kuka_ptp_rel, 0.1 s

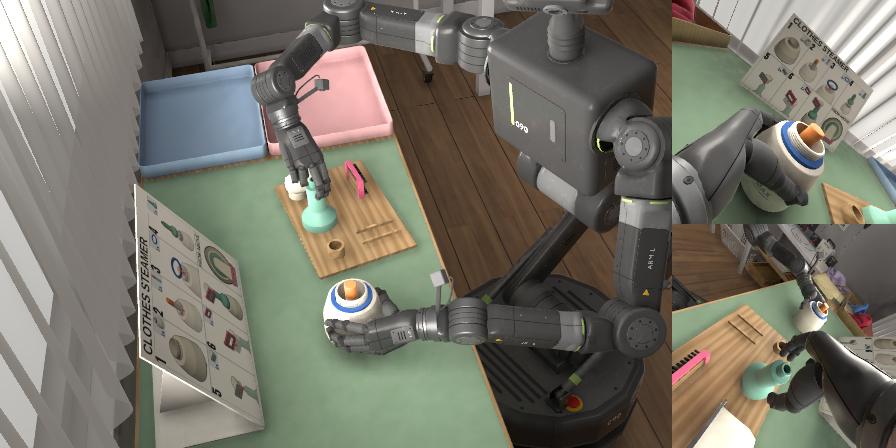R joints 100 65 -90 96 122 -70 -59, 472 -268 117, 0 0 -100, 9 100 0, 61, tips 15 9 124, 24 84 125, 6 85 125, -10 40 66, -21 39 60. L joints 32 26 -31 98 55 -27 60, 581 34 61, 17 -95 -25, -99 -17 -1, 96, tips 15 19 120, 21 -98 126, 4 -100 126, -12 -102 122, -28 -97 106. Torso joints 193. Base. Camera 1044 879 1192, -34 -64 -68, -83 54 -9

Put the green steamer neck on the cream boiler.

R: PTP_REL {A1 -0.50, A2 0.01, A3 -0.04, A4 0.19, A5 -0.23, A6 0.50, A7 -0.10}
R: GRIP(60.9)
L: GRIP(88.6)
